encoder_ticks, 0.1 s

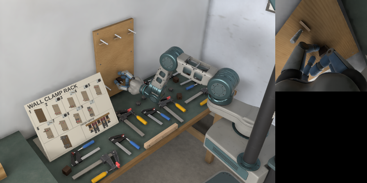R joints -14 -6 74 96 15 -78 -79, 801 224 126, 95 30 -2, -30 95 -7, 36, tips 0 -20 157, -23 0 98, 0 35 162, -41 0 157. Torso joints 557. Base. Camera -411 940 1119, 65 -45 -61, -57 -82 0
1885,1977,2891,3139,2220,1159,1149,36,0,-20,157,-23,0,98,0,35,162,-41,0,157,557,0,0,2048

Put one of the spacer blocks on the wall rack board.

1890,1972,2892,3134,2220,1163,1149,44,0,-27,160,-23,0,98,0,35,162,-41,0,158,557,0,0,2048
